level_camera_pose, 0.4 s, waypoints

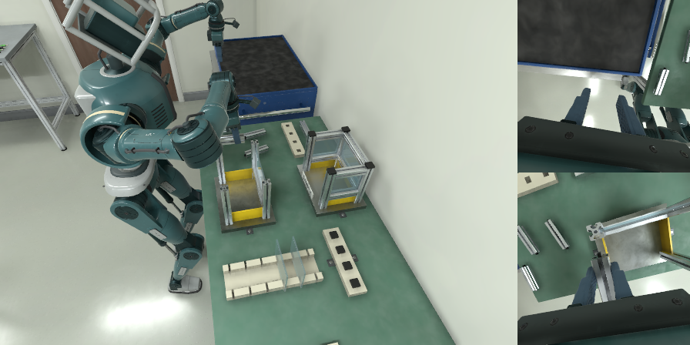R -74 628 762, 14 99 2, 15 0 -99, 25. L -180 597 1309, 0 100 2, 7 2 -100, 43. Base. Camera 857, 0 73 69, 100 0 0
R481657440514599502515500401025 L455649577500600502507502400043 B500500500

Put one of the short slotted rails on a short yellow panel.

R493657406513599503518500402000
